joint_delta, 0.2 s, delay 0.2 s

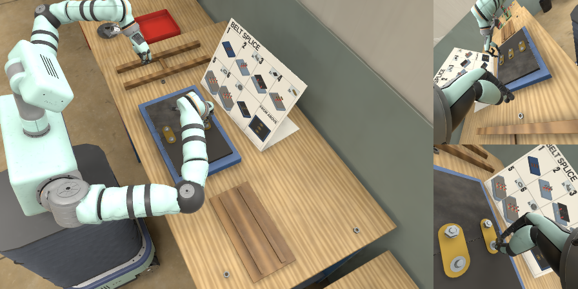R joints 93 47 -63 98 88 -81 66, 589 -31 928, 0 -1 -100, 86 51 -1, 5, tips 13 26 104, 13 51 105, 5 37 55. L joints 71 95 -40 112 144 -79 -6, 471 271 1004, -1 1 -100, -42 91 1, 0, tips 11 -47 100, 16 -33 102, 4 -37 103. Torso joints 158. Base. Camera 290 -717 1887, 25 50 -83, 90 -44 0

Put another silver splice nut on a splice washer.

R494501499502490506505495t500507498i501492498m500500501 L500500500500500500499500t503497498i500502499m500500499 B500500500
